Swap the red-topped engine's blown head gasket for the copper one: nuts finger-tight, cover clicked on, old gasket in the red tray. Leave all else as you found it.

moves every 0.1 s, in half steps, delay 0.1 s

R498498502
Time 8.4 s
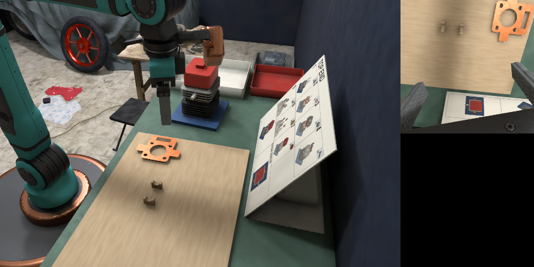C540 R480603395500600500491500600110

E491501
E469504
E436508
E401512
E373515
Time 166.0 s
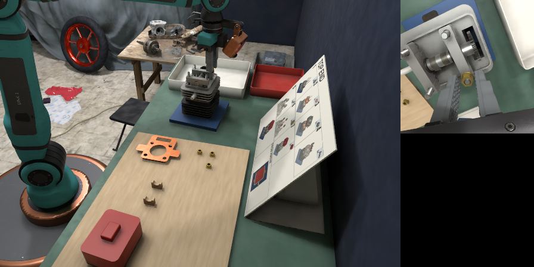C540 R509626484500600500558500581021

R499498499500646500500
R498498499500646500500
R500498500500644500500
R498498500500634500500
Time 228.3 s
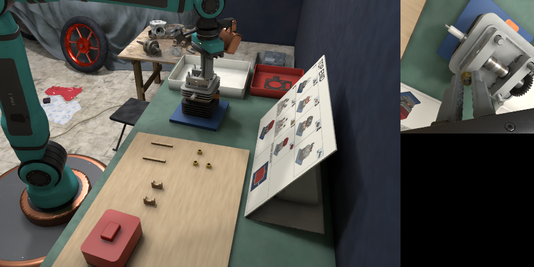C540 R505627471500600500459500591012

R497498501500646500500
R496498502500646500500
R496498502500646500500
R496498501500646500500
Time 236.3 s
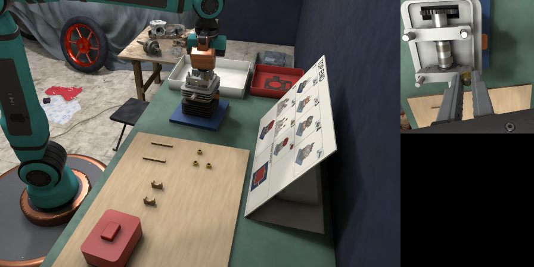C540 R504627471500600499597500474012

R499498503502640499500
R499498503500628500500
R500498503500594500500
R499498502500556500500
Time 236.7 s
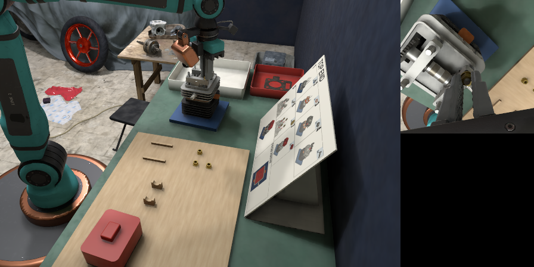C540 R504627471500600499552499415012

hold
hold
hold
hold
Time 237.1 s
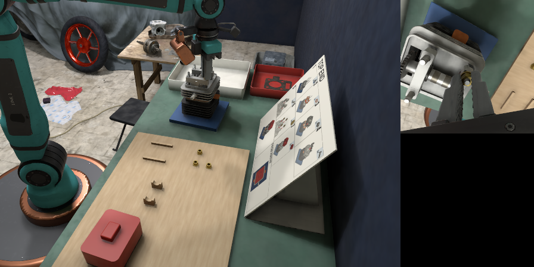C540 R504627471500600499537499407012

R498498499500500500500
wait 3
R497498501500500500515
R497498501500500500509
hold
hold
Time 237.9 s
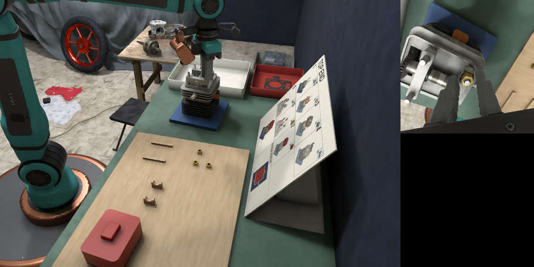C540 R504627471500600499537500407027

R498498499500492500500
R500498500501456498500
R500496500503416499500
R499496502501384498500
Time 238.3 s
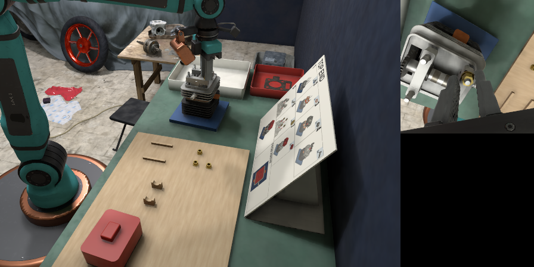C540 R504627471500600499542500409021

R497496501500366500500
R499498501500358500500
R497498500500354500500
R500498500500354500500
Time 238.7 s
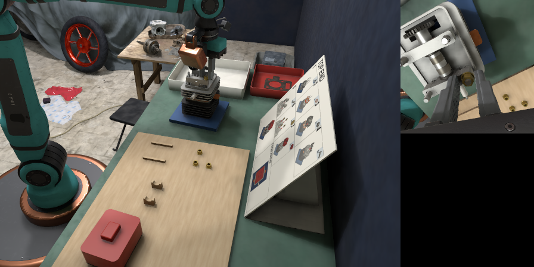C540 R504627472500600500590500456021

R498498499500354500500
R498498500500354500500
R498498500500354500500
R498498499501354498500
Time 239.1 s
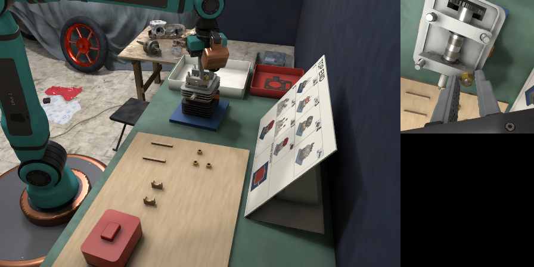C540 R504627472500600500594500535021

R498496499501354498500
R497496500501354499500
R497498499500354500500
R498498501500354500500
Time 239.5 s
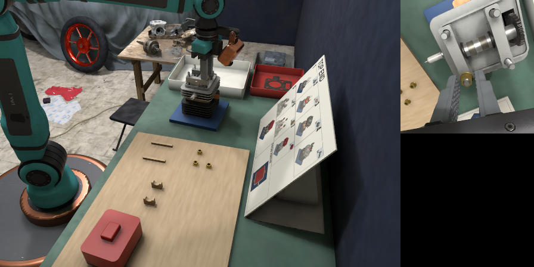C540 R504627471500600500539500592021

R498498500500354500500
R498498500500354500500
R498498500500354500500
R498498499500354500500
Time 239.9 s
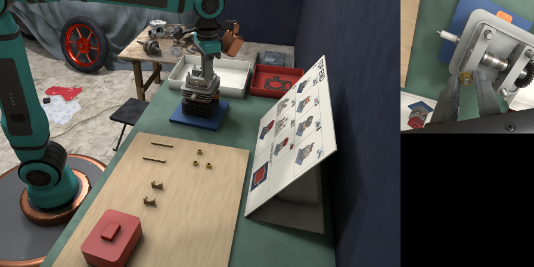C540 R504627472500600500451500587021

R498498499500354500500
R499498499500354500500
R497498499500354500500
R497498499500354500500
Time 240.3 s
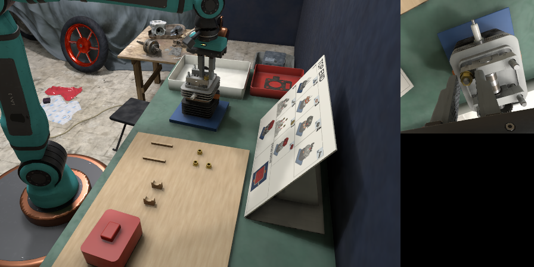C540 R504627472500600499406500534021

R498498500500354500500
R498498500500360500500
R500498500499370502500
R498498499499402502500
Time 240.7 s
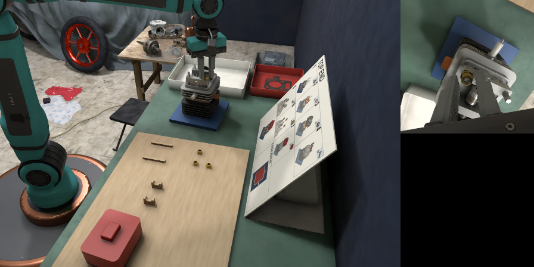C540 R504627472501600500411500455021

R498498499500440500485
R497496500500474500500
hold
R498496501
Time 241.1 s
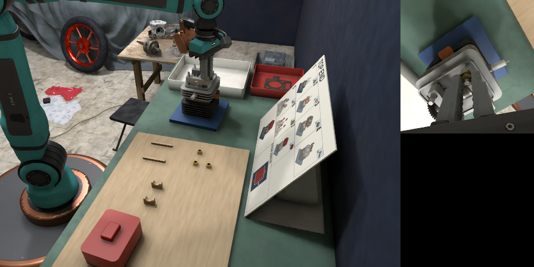C540 R504627471500600500438500422013

hold
R498496501500528500500
R498496501500572500500
R498496501500614500500
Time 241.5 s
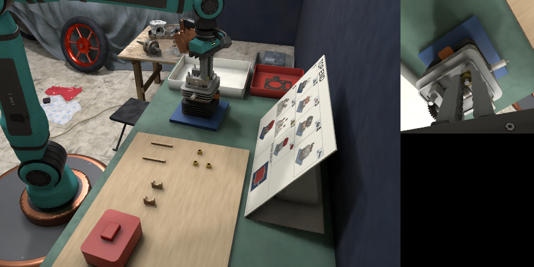C540 R504627471500600500434500425012

R499496501501636499500
R499496502501644498500
R498496499501646498500
R498496500500646498500
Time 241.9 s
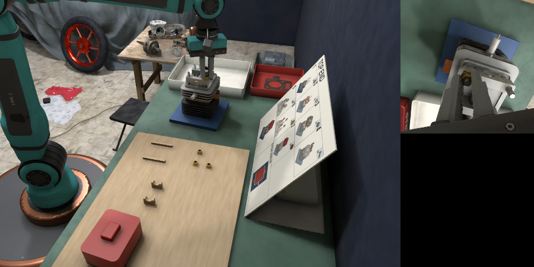C540 R504627471500600500400500499012

R498496500502646498500
R498496500502646500500
R498496501502646499500
R498496501500646500500
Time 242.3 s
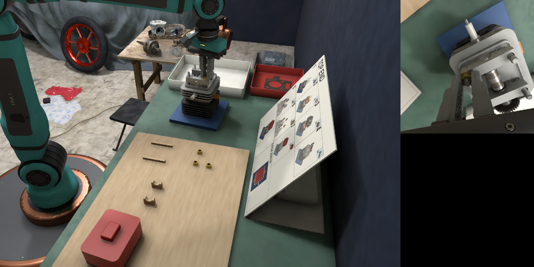C540 R505627471500600500423500564012

R497496500500646500500
R497496501500646500500
R497496501500646500500
R498496502500646500500
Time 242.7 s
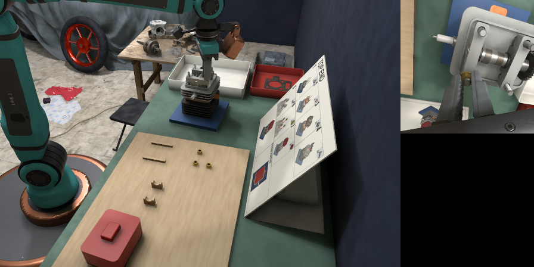C540 R505627471500600500494500600012

R496496502500646500500
R496496501500646500500
R496496502500646500500
R497496502500646500500
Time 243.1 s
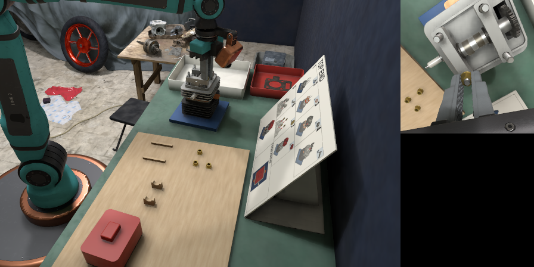C540 R505627471500600500568500573012

R497496503500648500500
R498496503500648500500
R497496503502646501500
R498496502502646500500
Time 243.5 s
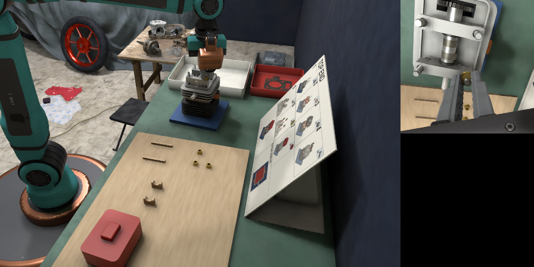C540 R504627471500600499600500500012

R498496502502646500500
R499496503502642499500
R499496503500632500500
R500496503500606500500
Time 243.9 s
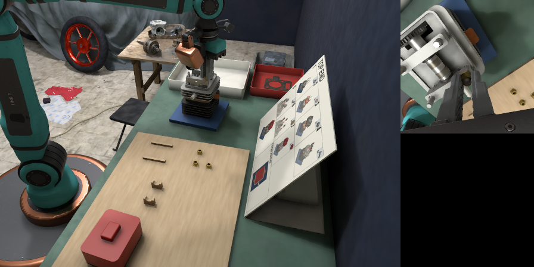C540 R504627471500600500569500428012

R499496502500566500500
hold
R499496502503510499500
hold
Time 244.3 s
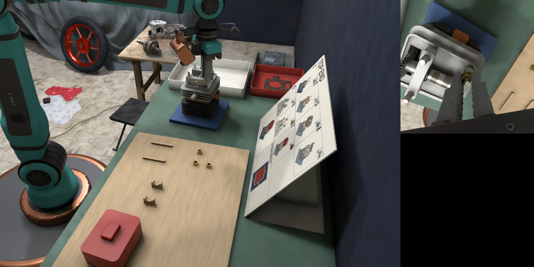C540 R504627471500600499538500407012

hold
R499496502500500500515
R499496502500500500509
hold
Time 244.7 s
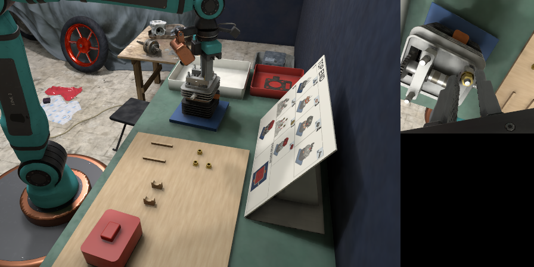C540 R504627472500600500537500407026

hold
R498498499501494498500
R498498499501458498500
R498498499500414500500
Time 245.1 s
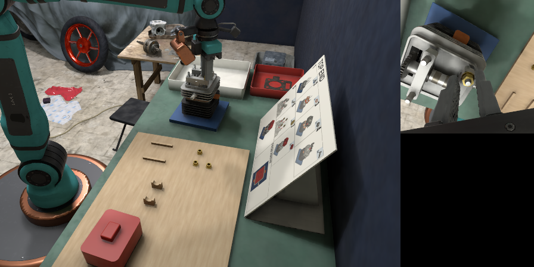C540 R504627472500600500538500408021

R498498499500378500500
R497498501500360500500
R497498500500356500500
R497498500499354498500
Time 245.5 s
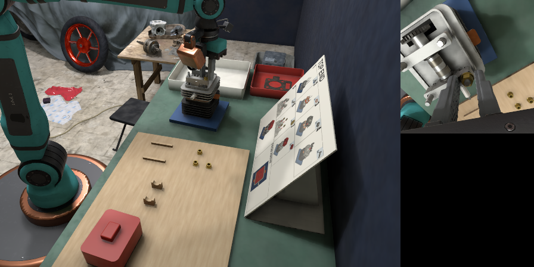C540 R504627471500600500586500449021

R498498501499354498500
R498498500500354500500
R498498500500354500500
R498498500500354500500
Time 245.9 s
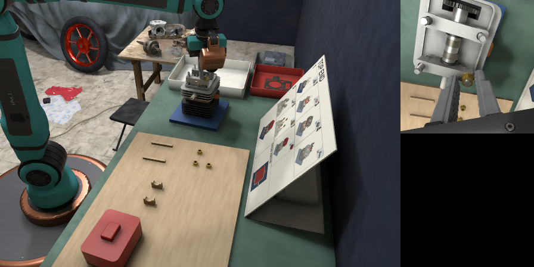C540 R504627472500600500596500527021

R498498499500354500500
R498496499500354500500
R499496499500354500500
R497498499502354499500
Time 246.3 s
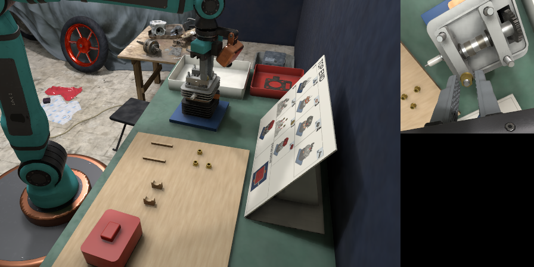C540 R504627472500600500546500589021

R497498499502354499500
R498498500500354500500
R498498500500354500500
R498498500500354500500
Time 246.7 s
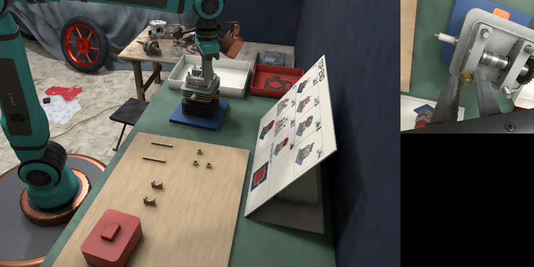C540 R504627472500600500467500595021

R498498499500354500500
R498498499500354500500
R500498500500354500500
R498498501500354500500
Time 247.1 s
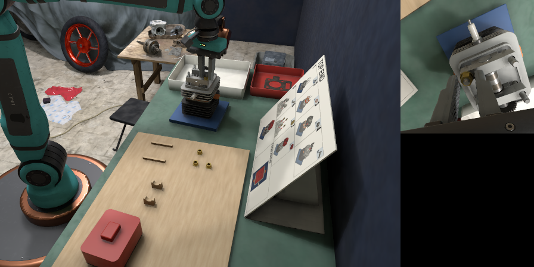C540 R504627472500600499409500541021

R498498501500354500500
R498498500500354500500
R498498500500360500500
R498498499499372502500
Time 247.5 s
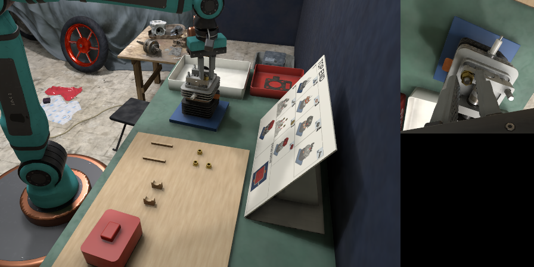C540 R504627472501600500407500462021

R498496499499406502500
R498496499500444500485
hold
hold
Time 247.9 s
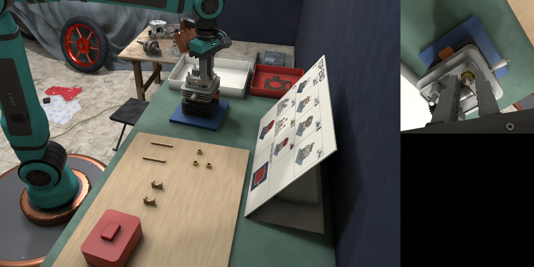C540 R504627471500600500438500421013

hold
R498498501500502500500
R498498501500534500500
R498498501500578500500
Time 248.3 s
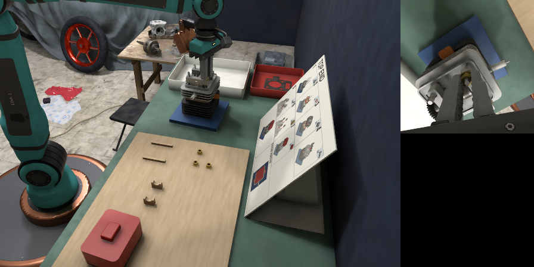C540 R504627471500600500438500421012

R498498501500618500500
R499498501500638500500
R499498502500644500500
R498498499501646498500
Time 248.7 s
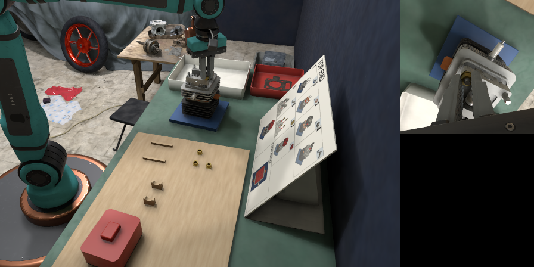C540 R504627471500600499404500471012

R498498500502648498500
R498498500502648498500
R498498500502648500500
R498498501500648500500
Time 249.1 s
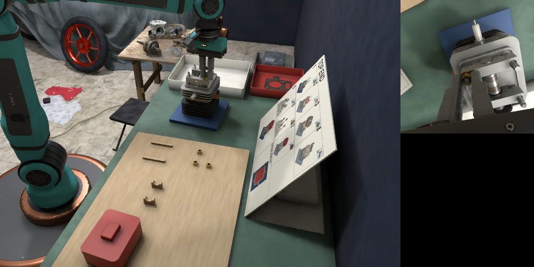C540 R505627471500600500414500550012

R497498500500648500500
R497498500500648500500
R497498501500646500500
R497498501500646500500
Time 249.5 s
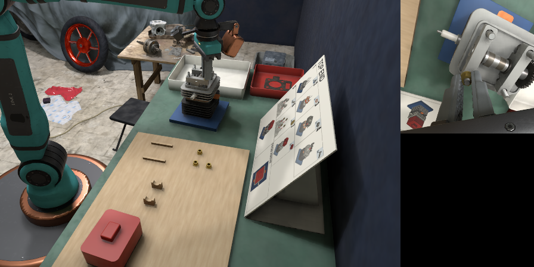C540 R505627471500600500488500599012

R496498502500644500500
R496498502500636500500
R496498501500618500500
R496498502500582500500
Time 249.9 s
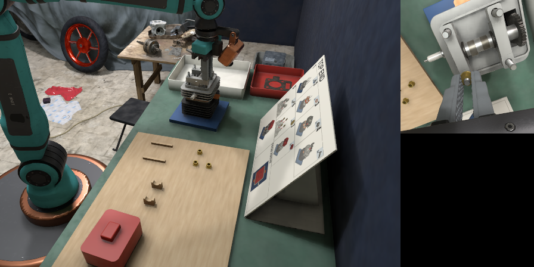C540 R505627471500600500554500584012

hold
hold
hold
hold
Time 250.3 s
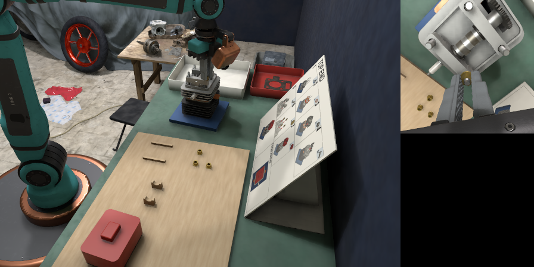C540 R505627471501600500574500567012

hold
R497498503500522500500
R497498503501546501500
R497498503502564501500
R498498503502572501500
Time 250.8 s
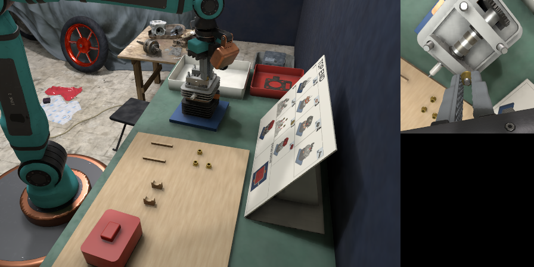C540 R505627471501600500581500559012

R498498503500574500500
R496498503500574500500
R497498503500574500500
R497498503502574500500
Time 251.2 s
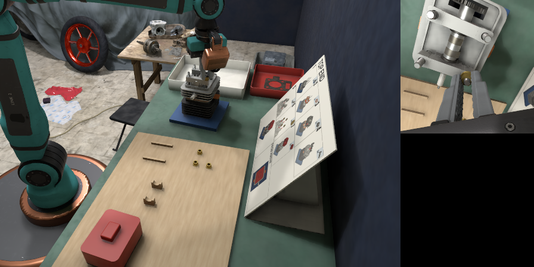C540 R504627471500600499598500518012

R498498504502574500500
R498498502502574500500
R498498502500574500500
R498498502500574500500
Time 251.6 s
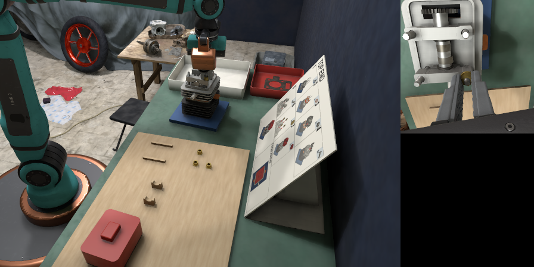C540 R504627471500600500597500476012

R499498502500568500500
R499498503502558499500
R499498503502538499500
hold
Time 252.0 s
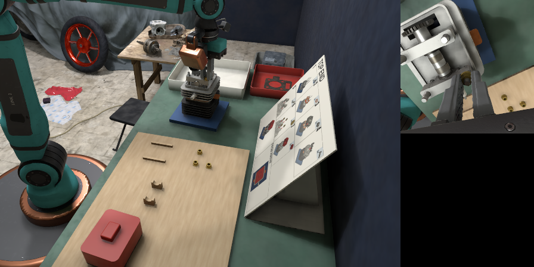C540 R504627471500600499582500443012

hold
hold
hold
R498498501500500500500
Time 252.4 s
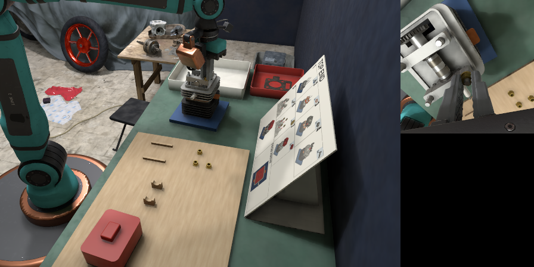C540 R504627471500600500579500438013

hold
hold
hold
R497498500500500500500
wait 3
R498498501500500500515
R498498501500500500512
hold
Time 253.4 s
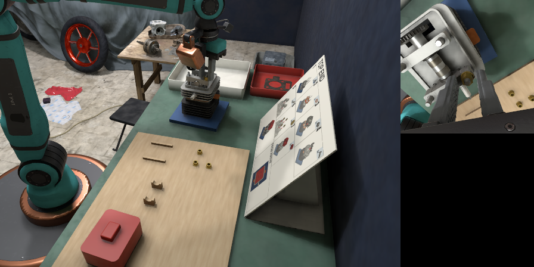C540 R504627471500600500579500438027

R497486500
R498468501
R498450494502494499500
R499442483502484499506
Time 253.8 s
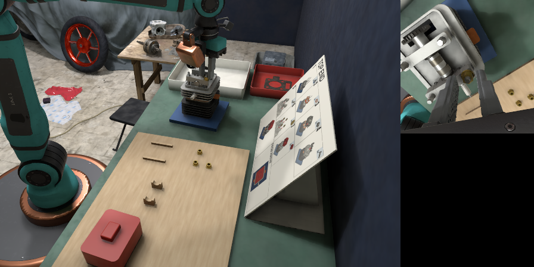C540 R504624471500600500579500439025

R498458458500466500500
R499488428500446500500
R499524402500424500500
R499554381500402500500
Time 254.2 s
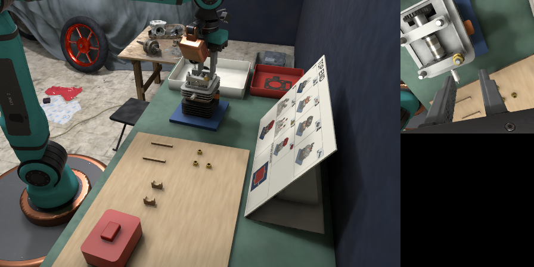C540 R504619464500600500589500455031

R498572374500388500500
R499580376498378499500
R499584379498374498500
R499584380498372498500
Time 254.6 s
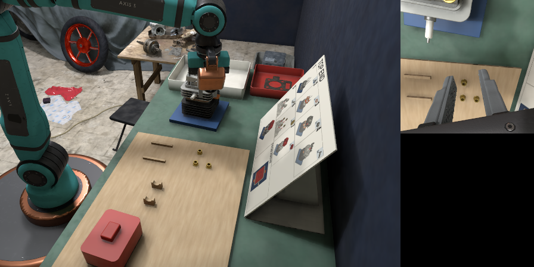C540 R505631445500600501599500515031

R498586378498374500500
R497592377498374499500
R498592381498382499500
R498588395499400499500
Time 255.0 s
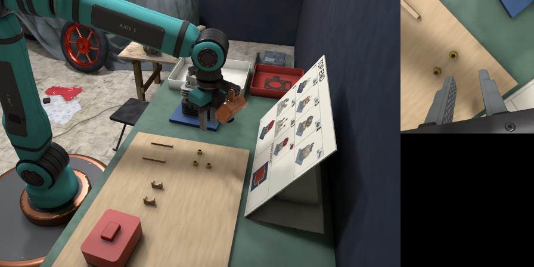C540 R505647423500600501560500580031

R498576417499424498500
R499564444499450498500
R499548466497470499500
R497528484
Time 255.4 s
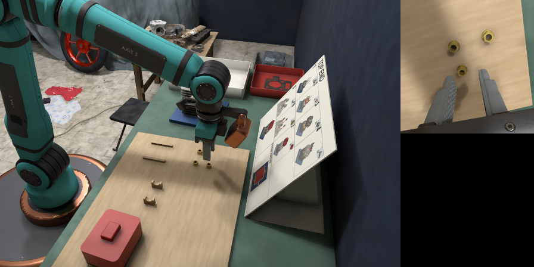C540 R505658412500600501528499596031

hold
hold
R498498501500500500500
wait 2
R498508501
